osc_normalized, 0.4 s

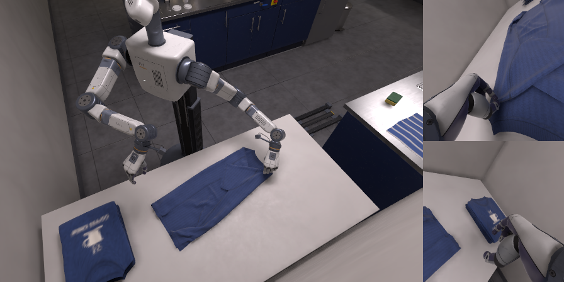R 526 161 257, 8 -1 -100, 99 -12 9, 29, tips 15 16 124, 15 77 126, 7 43 74, -10 41 66, -21 39 60. L 101 648 34, 14 3 -99, -97 -18 -15, 0, tips 16 -39 123, 17 -54 124, 7 -45 63, -10 -43 56, -22 -42 51. Base. Camera 790 669 1183, -52 -27 -81, -47 88 0

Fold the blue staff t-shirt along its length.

[0.000, 0.000, 0.000, 0.000, 0.000, 0.000, 0.40, 0.000, 0.000, 0.000, 0.000, 0.000, 0.000, 0.000, 0.000, 0.000, 0.000, 0.000, 0.000, 0.000, 0.000, 0.000, 0.003, 0.022, 0.023, 0.000, 0.000, 0.000, 1.00, 0.000, 0.000, 0.000, 0.000, 0.000, 0.000, 0.000, 0.000, 0.000, 0.000, 0.000, 0.000, 0.000, 0.000, 0.000, 0.000, 0.000, 0.000]
